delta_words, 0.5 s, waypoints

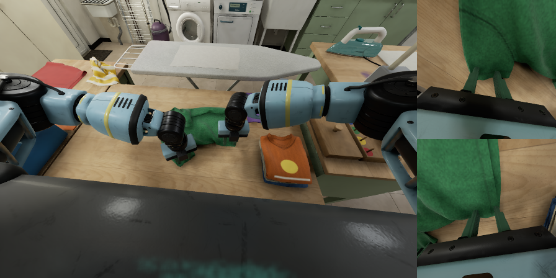R 92 518 315, 0 100 0, 100 0 1, 33. L -101 518 237, 0 100 0, 92 0 40, 33. Base. Head 6 57. Camera 1332, 0 84 54, 100 0 0

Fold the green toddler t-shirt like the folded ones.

R down 2 tipaway 0 close 9 L left 1 down 4 tipaway 0 close 8 B500500500
